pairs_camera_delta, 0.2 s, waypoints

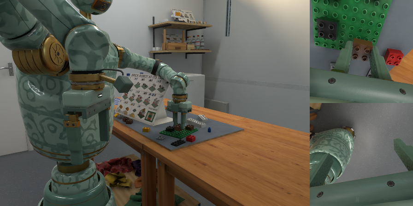R -130 89 477, 1 98 20, -21 20 -96, 110. L 116 109 1092, 1 98 19, 77 11 -63, 30. Base. Camera 386, -1 -98 -20

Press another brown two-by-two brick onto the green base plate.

R: position x=+0 y=+0 z=+0 | L: position x=-1 y=+4 z=+0 rotation rx=-0.1 ry=+0.0 rz=+0.0 grip=-10 | base forward=+0 left=+0 turn_left=+0.0
